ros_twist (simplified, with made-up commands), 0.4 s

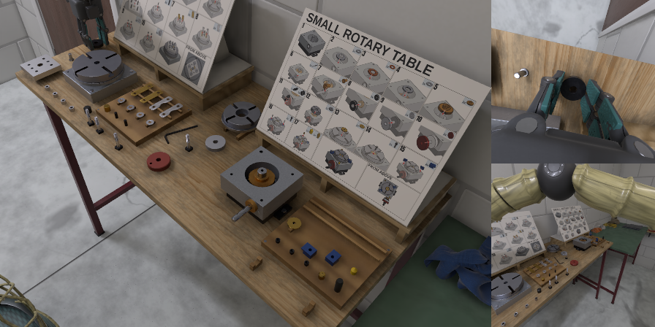R 852 264 897, 0 0 -100, 99 -16 0, 41. Base. Camera 181 -946 1650, 53 45 -71, 65 -76 0

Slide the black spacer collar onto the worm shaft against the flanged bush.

twist: {linear: {x: 0.001, y: 0.000, z: 0.047}, angular: {x: 0.00, y: 0.00, z: 0.00}}
gripper: {position: 0.030}
cmd_vel: {linear: {x: 0.000, y: 0.000}, angular: {z: 0.000}}
